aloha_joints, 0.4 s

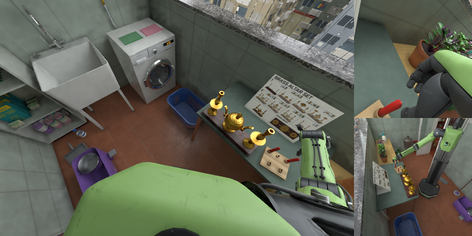R joints 13 45 55 -72 76, 375 -668 205, -15 -10 -98, -2 -99 10, 35, tips 15 22 124, 24 71 125, 6 72 125, -10 40 66. Torso joints 852. Base. Camera 114 11 888, 47 9 -88, 18 -98 0
[0.229, 0.789, 0.957, -1.259, 1.333, 0.36, 0.015, 0.022, 0.124, 0.024, 0.071, 0.125, 0.006, 0.072, 0.125, -0.010, 0.040, 0.066, 0.852, 0.000, 0.000, 0.000]

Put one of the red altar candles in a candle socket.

[0.179, 0.790, 0.908, -1.113, 1.345, 0.36, 0.015, 0.022, 0.124, 0.023, 0.071, 0.125, 0.006, 0.071, 0.126, -0.010, 0.040, 0.067, 0.852, 0.000, 0.000, 0.000]
